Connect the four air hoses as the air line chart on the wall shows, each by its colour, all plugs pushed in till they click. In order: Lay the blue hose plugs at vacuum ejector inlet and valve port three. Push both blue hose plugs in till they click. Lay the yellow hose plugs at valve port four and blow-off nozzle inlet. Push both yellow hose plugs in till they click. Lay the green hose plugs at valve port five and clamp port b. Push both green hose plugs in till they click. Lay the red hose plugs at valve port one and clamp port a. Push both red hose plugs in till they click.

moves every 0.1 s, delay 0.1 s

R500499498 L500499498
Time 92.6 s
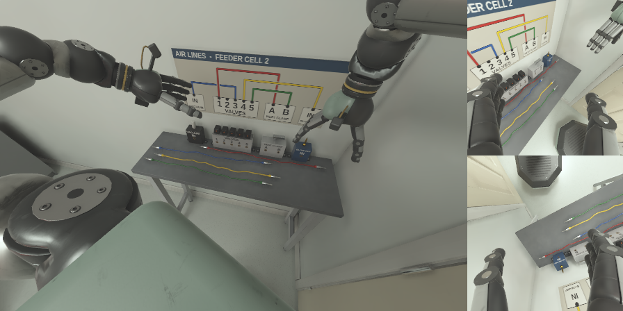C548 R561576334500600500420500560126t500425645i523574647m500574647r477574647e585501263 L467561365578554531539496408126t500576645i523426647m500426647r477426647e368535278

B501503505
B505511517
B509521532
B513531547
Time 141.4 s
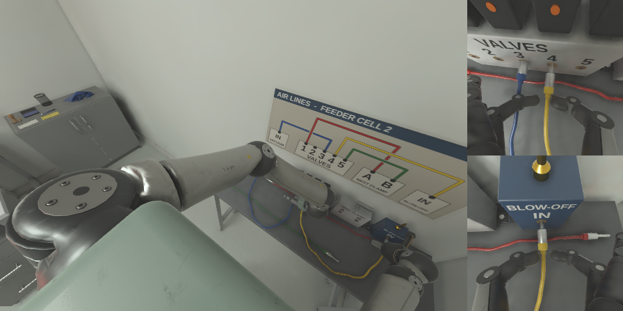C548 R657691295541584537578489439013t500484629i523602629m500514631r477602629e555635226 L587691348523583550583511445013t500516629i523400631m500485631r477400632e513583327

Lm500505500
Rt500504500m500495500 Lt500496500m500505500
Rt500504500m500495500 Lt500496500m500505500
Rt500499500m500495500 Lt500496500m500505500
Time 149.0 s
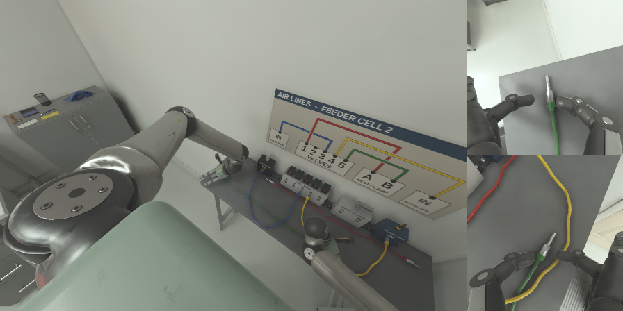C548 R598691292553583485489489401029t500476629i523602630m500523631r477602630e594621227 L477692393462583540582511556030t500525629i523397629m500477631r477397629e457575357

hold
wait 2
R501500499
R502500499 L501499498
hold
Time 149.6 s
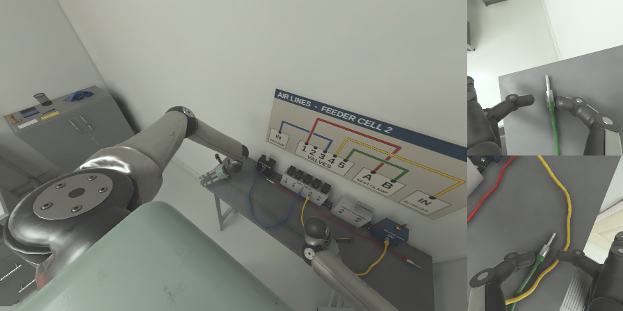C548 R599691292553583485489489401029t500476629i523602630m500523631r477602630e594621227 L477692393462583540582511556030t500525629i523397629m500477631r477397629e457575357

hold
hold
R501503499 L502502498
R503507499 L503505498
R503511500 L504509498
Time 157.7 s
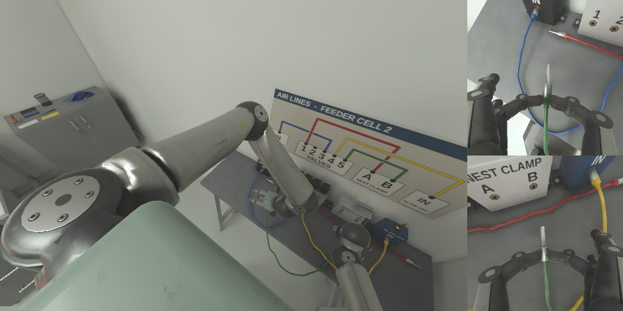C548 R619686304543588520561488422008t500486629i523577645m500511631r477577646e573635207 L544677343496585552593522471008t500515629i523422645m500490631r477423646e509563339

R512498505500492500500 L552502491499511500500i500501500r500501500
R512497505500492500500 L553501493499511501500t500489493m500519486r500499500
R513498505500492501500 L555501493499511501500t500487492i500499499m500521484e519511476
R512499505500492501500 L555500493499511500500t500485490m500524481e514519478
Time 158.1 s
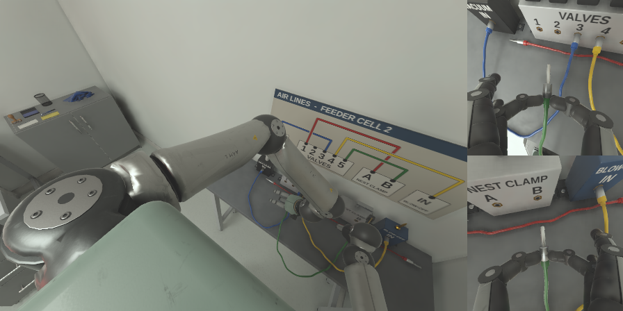C548 R625686307539589524570489430008t500486629i523577645m500511631r477577646e567636210 L568678339502586551587524456008t500516629i523424645m500490631r477423645e519566328

R511500505500492500500 L551502493499511500500t500484489m500526479e510525479
R510499505500493500500 L546504494499510500500t500482487m500528476e511525475
R508500505500494501500 L537508497499508500500e510524474
R507502505500496500500 L528513499500506500500e507525474
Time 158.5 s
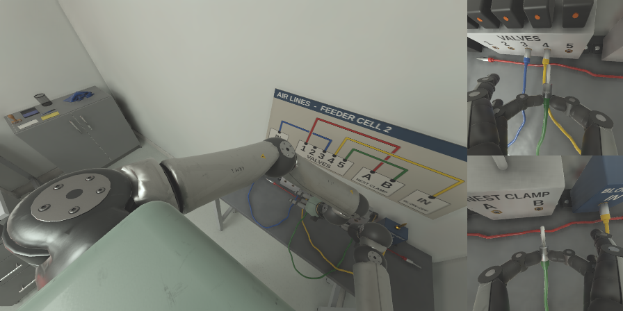C548 R630687309535589528577489438008t500486629i523577645m500511631r477577646e564636213 L589680336508587548579524443007t500515629i523423645m500490631r477423646e523576318

R505504505500498500500 L516517502e503525478
R504503505 L506518505500501499500e500522484
R502502504 L501516506e498517489
R500502502 L499511503t500484489m500526479e499512491
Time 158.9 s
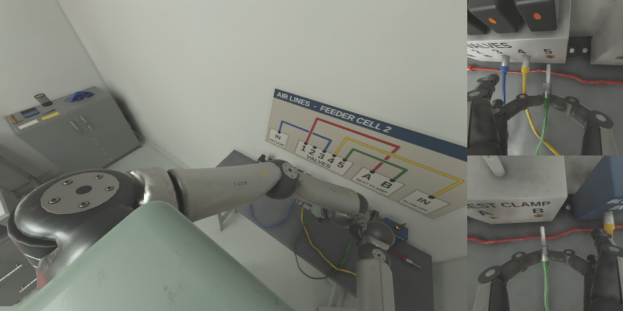C548 R632689311534589529579489439008t500486629i523577645m500511631r477577646e565636216 L594688338509587548577524441007t500515629i523423645m500490631r477423646e524585310

R499501500 L499505500t500487492i500502501m500521484r500501500e500507494
Lt500491494i500504502m500516489r500503501
Lt500490495i500502501m500516491r500502500
hold
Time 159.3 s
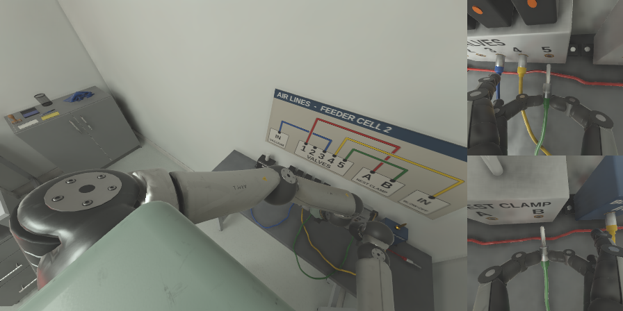C548 R632689311534589529579490439008t500486629i523577645m500511631r477577646e565636217 L594689338510587548577524441007t500515629i523425646m500490631r477425646e524587309

Li500498499r500499499
hold
R498499500
R497499501 L496499500
hold
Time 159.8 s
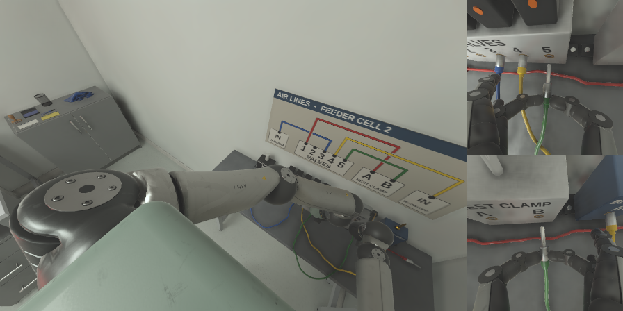C548 R632689311534589529579489439008t500486629i523577645m500511631r477577646e565636217 L594690338510587548577523441007t500515630i523423645m500490632r477424645e523587310

R498498500
hold
L498498500
hold
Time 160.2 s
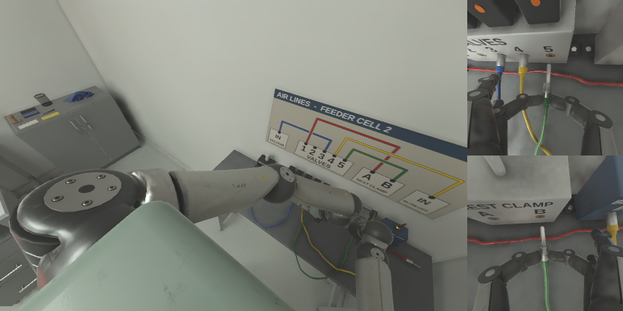C548 R632689311534589529579489439008t500486629i523577645m500511631r477577646e565636217 L594689338510587548577523441007t500515630i523423645m500490632r477424645e523587310

R500499502497500502500 L498499501501500500500
R501500504495500504500 L499500502502501499500
R501500506494501504500 L500501503502501498500
R501501505493501505500 L500500504502501498500
R502501505493501505500t500510493 L500500503502501498500
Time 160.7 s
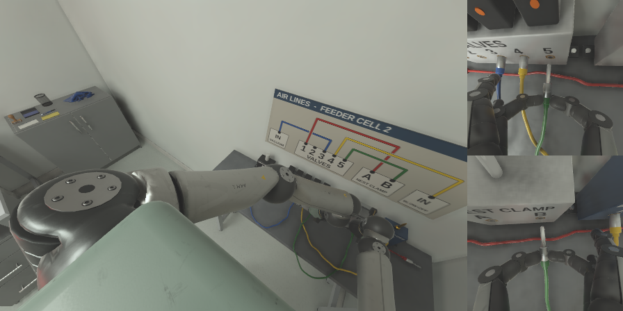C548 R632690313530593522579489439008t500486629i523577645m500511631r477577646e569633224 L594690339512586550577524441007t500515630i523423645m500490632r477424645e523587310

R501500505495501504500m500485491 L501500503
R501499504m500486493 L502499503501500499500e500505496
R502499503 L502498504t500489493i500499500m500518488r500499500e500505496
R502498503501501499500m500486492 L500498504t500487492m500521486e501503496
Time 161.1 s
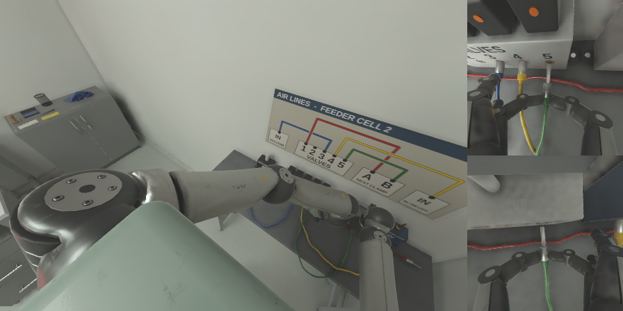C548 R634690315525595516579490439008t500486629i523577645m500511631r477577646e571631228 L596690341513585551577524441007t500515630i523423645m500490632r477423645e522588310

R502496504501502499500 L501497503t500485490m500523483e501501496
R502496504502503498500 L501497503t500482488m500526479
R503496504502504498500m500485491r500501500 L501497504t500481487m500529476
R503498504502504498500t500512492m500482488 L502497505t500480486m500530475
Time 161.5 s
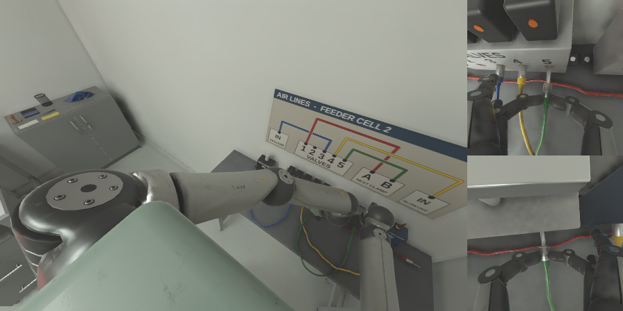C548 R635690317527595517576489436007t500486629i523577645m500511632r477577646e572631229 L597690342513585551577524441007t500515630i523422645m500490632r477422645e523589308

R504498504503505498500t500514491m500479486 L503497506
R504498504503505497500t500515489m500477483 L502497506t500479485m500530474
R503499503t500517488m500474480 L501497505
Rt500518486m500472477
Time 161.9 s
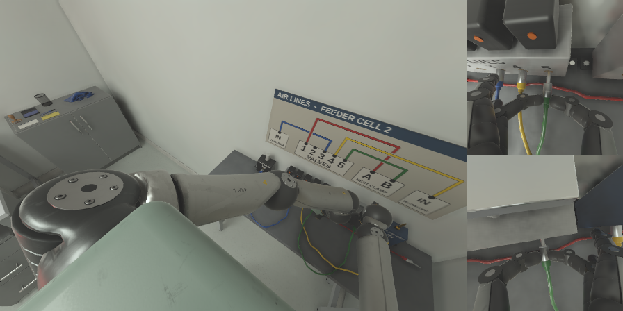C548 R636690319531593519572489432007t500486628i523577645m500511632r477578645e572630230 L598689344513585551577524441007t500515630i523422645m500491632r477422645e525589306

R502499500
Rt500518487
hold
R499499500500500500500 L498499500500500500500
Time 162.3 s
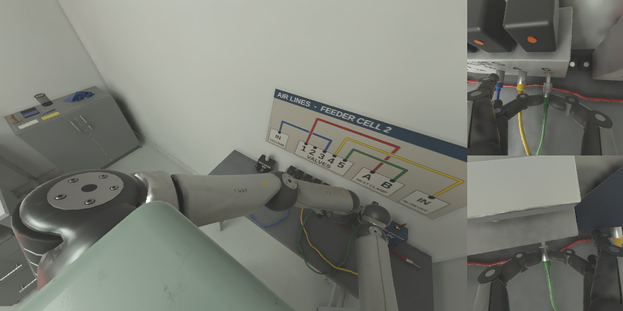C548 R636690319531593519572489432007t500486628i523577645m500511632r477578645e572630230 L598689344513585551577524441007t500515630i523422645m500490632r477422645e525589306

hold
hold
hold
R498499500
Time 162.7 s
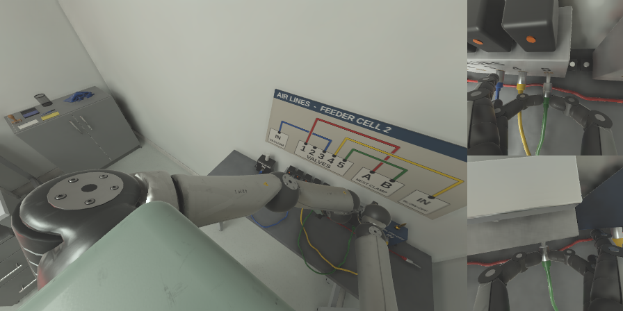C548 R636690319531593519572489432007t500486628i523577645m500511632r477578645e572631230 L598689344512585551578524442007t500515630i523422645m500490632r477422645e524589305

L498499500500500500500
hold
hold
hold
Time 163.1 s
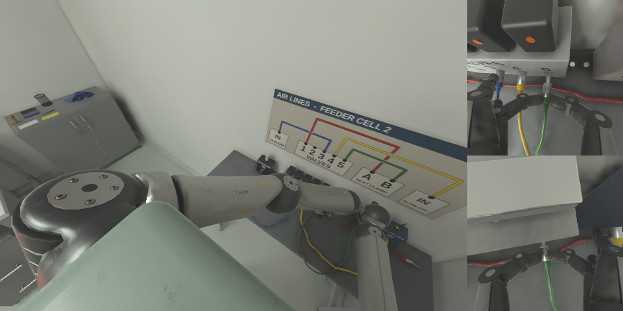C548 R636690319531593519572489432007t500487628i523577645m500512632r477578645e572631230 L598690343512585551578524442007t500515630i523422645m500490632r477422645e525589304

Rt500510493m500482488 Lt500481486i500498499m500529476r500499500
Rt500501499m500498499 Lt500488492i500489494m500518486r500490495
Rt500499500m500501500 Lt500497497i500486492m500502495r500486492
Lt500501499i500482489m500495498r500482489
Rt500498500m500501500 L497498500i500484489m500495498r500480487
Rm500501500 Lt500502500i500488491m500495500r500482486
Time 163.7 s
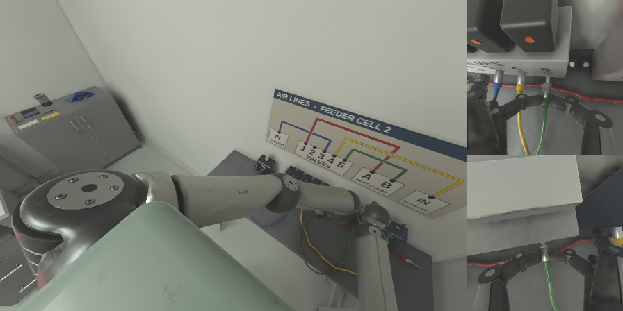C548 R636690319531593519572489432009t500486628i523577645m500513632r477578645e572631230 L598690344512585551578524442009t500515629i523407636m500488630r477408637e524589305

Rt500497500m500503500 Lt500502500m500497501r500491493
Rt500498500m500503500 Lm500499501r500497497
R499499499m500503500 Lr500501501
Ri500503499r500503498 Lt500499500m500501500r500501501
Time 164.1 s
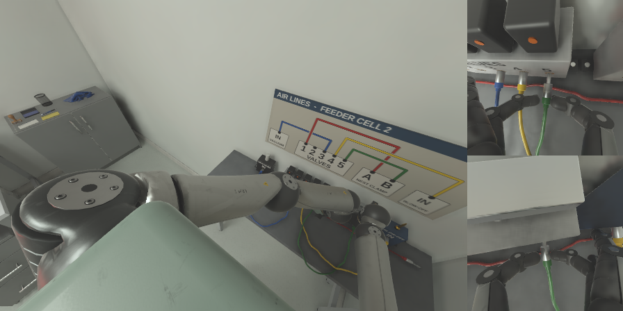C548 R636690319531593519572489432014t500484628i523577645m500516632r477578645e572631230 L598689344512585551578524442014t500517629i523398630m500485631r477397629e524589305

R498499497502500498500i500513493m500500499r500513493 L497500498501500499500t500499500r500498498
R495501492507499494500t500500501i500519489m500499499r500517490 L495501497503499498500r500498498
R491503487510497491500i500518488m500498499r500518488 L492502496504498497500r500499499
R489503485511496490500i500512491m500499499r500511492 L491502493504498497500e493507507
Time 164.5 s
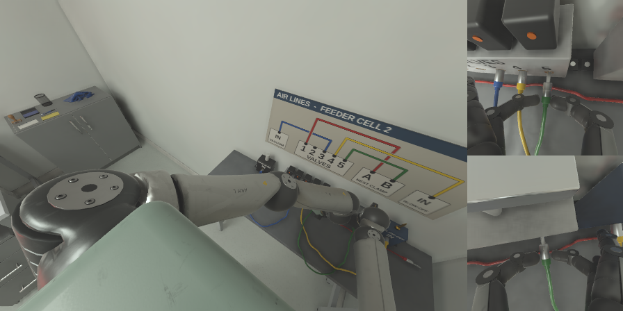C548 R635691316536590525572490432015t500483628i523591638m500516632r477591639e568634221 L597690343513583553579524443013t500516629i523398629m500485631r477398630e523589307

R490502488509497492500i500508494m500499499r500509493 L492501494503498498500r500498498e494507505
R494500494505499496500
Rr500503497 L498499500
Ri500501499r500501499
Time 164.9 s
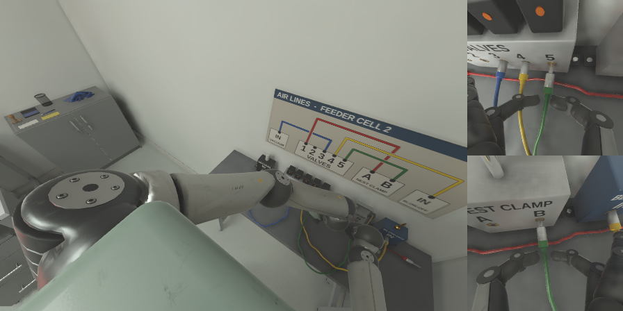C548 R632691313543583535574490433014t500483629i523602630m500515631r477602630e565636214 L596691342514581557581524446013t500516629i523398629m500485631r477399630e522591309

R499500500t500503500i500501499m500497500 Lt500497500m500503500r500499499
Rt500505500m500495500 Lt500495500m500505500
Rm500495500 Lm500505500
Rt500504500m500495500 Lt500496500m500505500r500498498
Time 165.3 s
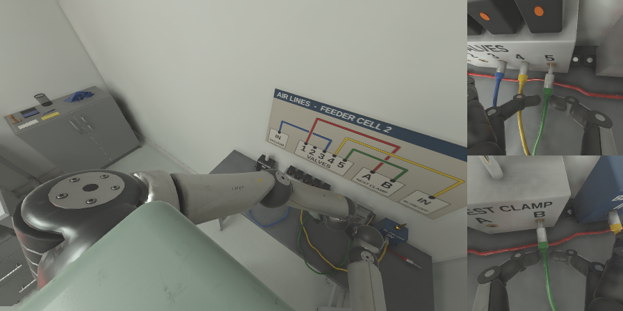C548 R632691313543583535574490433008t500486629i523602629m500512631r477600631e564636213 L596691341514581556580524446008t500513629i523398629m500488631r477399631e521591309

Rt500504500m500495500 Lt500501500m500505500
Rt500504500m500495500 Lm500505500
Rt500504499m500494499 Lm500506499
Rt500500499m500498499 Lm500506499e496506501
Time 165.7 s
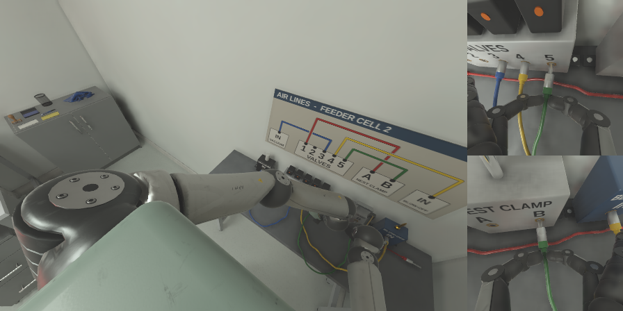C548 R632691313543583535574490433002t500489630i523602629m500509632r477600631e564636214 L596691341514581557580524446004t500514630i523398629m500492632r477400631e521591309

Rt500507495i500498502m500489493r500501499 Lm500506499e493509503
Rt500512492i500494505m500481487r500497502 Lt500495498i500501501m500506496r500498499e492510503
Rr500494505 Lt500494497i500504503m500506495r500500499e493509503
R500499502t500509494i500494505m500486491r500493505 L501500503i500505504r500501501e495508501
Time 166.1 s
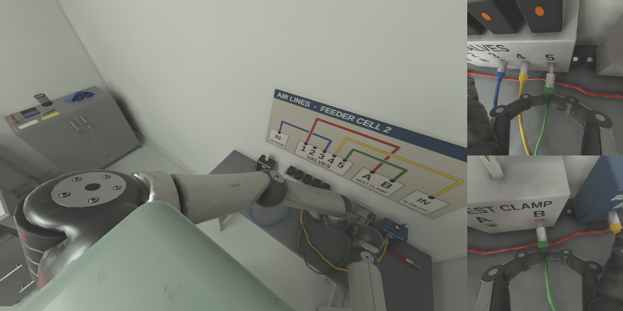C548 R632692313543583535574490433000t500490629i523599632m500507631r477597634e564636214 L596691341514581556580524446003t500515630i523398630m500495632r477399631e520593310

R502498504i500494505r500495504 L503500506i500505504m500506496r500504504
R504498506t500506496i500494505m500489494 L502500508i500505504r500505504
R505498508t500504498m500493497r500498501 L504498508r500503502
R506498510t500503498i500501499m500494497r500503498 L505499509t500495498m500508496r500502501
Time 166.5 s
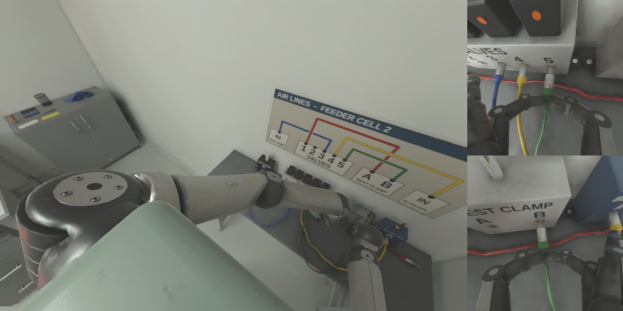C548 R634692315543584535574490433000t500490629i523593637m500507630r477591638e566636216 L597691343514581556580524445002t500514629i523404634m500494631r477404635e520595310

R508498512i500504497r500505496 L505500511t500494498i500502501m500509496r500502501
R509498513i500505496r500504497 L506499513501499499500t500494498m500510496e505500491
R508498512i500505496r500504497 L507499514i500501501m500511495r500502502e505499490
R506498509i500504496m500494498r500505496 L504499510t500493497e505498492
